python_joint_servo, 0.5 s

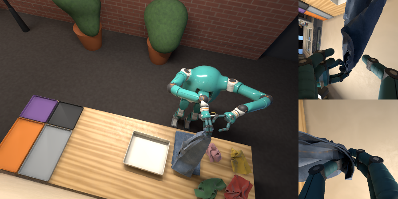R joints 115 48 -57 78 -129 60 -128, 670 -53 1447, 95 26 -17, 17 0 98, 2, tips 0 -11 144, 12 7 147, -12 9 148. L joints 119 73 -80 104 -89 25 125, 559 43 1357, 67 -71 -22, 71 70 -11, 59, tips 0 39 145, 12 -38 147, -12 -37 147. Torso joints 482. Base. Camera 1091 -411 2483, -48 -6 -87, -23 97 5
right.servo_j([2.007, 0.837, -0.996, 1.354, -2.249, 1.047, -2.240])
right.gripper.move(0.002)
right.move_thumb(0.000, -0.011, 0.144)
right.move_index(0.012, 0.007, 0.147)
right.move_middle(-0.012, 0.009, 0.148)
left.servo_j([2.075, 1.280, -1.394, 1.819, -1.548, 0.431, 2.174])
left.gripper.move(0.059)
left.move_thumb(0.000, 0.039, 0.145)
left.move_index(0.012, -0.038, 0.147)
left.move_middle(-0.012, -0.037, 0.147)
torso.move(0.482)
base.move(0.000, 0.000, 0.000)

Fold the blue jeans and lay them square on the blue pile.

right.servo_j([2.007, 0.837, -0.995, 1.355, -2.250, 1.047, -2.238])
right.gripper.move(0.000)
right.move_thumb(0.000, 0.014, 0.132)
right.move_index(0.012, -0.015, 0.135)
right.move_middle(-0.012, -0.015, 0.136)
left.servo_j([2.055, 1.142, -1.409, 1.696, -1.615, 0.407, 2.203])
